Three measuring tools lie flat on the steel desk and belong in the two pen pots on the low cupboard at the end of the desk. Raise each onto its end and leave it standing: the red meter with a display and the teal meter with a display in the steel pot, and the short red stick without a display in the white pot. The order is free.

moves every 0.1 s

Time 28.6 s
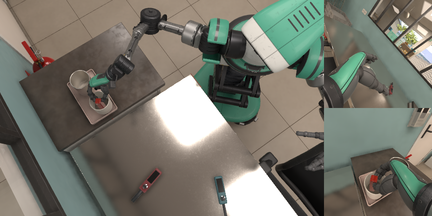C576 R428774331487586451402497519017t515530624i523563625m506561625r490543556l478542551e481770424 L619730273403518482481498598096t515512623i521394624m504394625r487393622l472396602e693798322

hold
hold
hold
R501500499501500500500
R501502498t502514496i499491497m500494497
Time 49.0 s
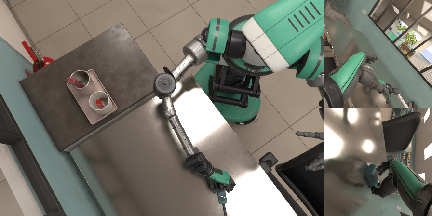C576 R562808238513567427599500517040t515520624i523575625m506575625r490540566l478539560e498763342 L619730273403518482481498598096t515512623i521394624m504394625r487393622l472396602e693798322

Rt500506500i500493500m500493500
Rt500503500i500498500m500499500r500500499l501500499
Rt501511498i500496499m500497499r500500497l501500498
Rt501518496i499492498m500493498l501500497
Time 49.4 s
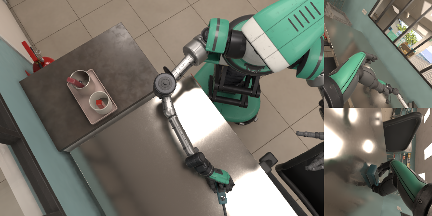C576 R562808238513567427599500517033t515523624i524571626m506571625r490540565l479539559e498763342 L619730273403518482481498598096t515512623i521394624m504394625r487393622l472396602e693798322

Rm500492498r500500497
Rt501518495i499489497m499490497r500500497l501500497
R500499500t501518495m499490497r500500497
R500494500r500500497l500500498
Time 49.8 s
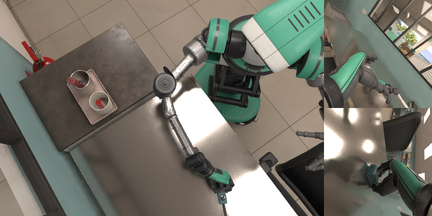C576 R562808238513567427599500517031t515524624i524570625m506570625r490540561l479539555e498763342 L619730273403518482481498598096t515512623i521394624m504394625r487393622l472396602e693798322

R500487500t501519495i499489498r500500497l500500498
R500479501
R500474501t501515496i498490498m500494498r500501497l500501498e500486501
R501471501t502517496m500493498e501483500
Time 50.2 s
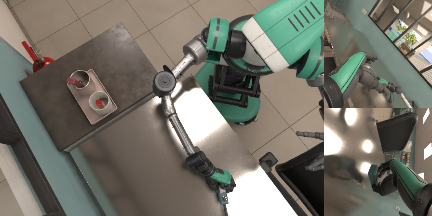C576 R561801238513567427599500517030t515525624i524570626m506569625r490540558l479540553e498759342 L619730272403518482481498598096t515512623i521394624m504394625r487393622l472396602e693798322

R501471501t502519495i498489497
R500482501r500501499l500501499
Rt502518495
hold
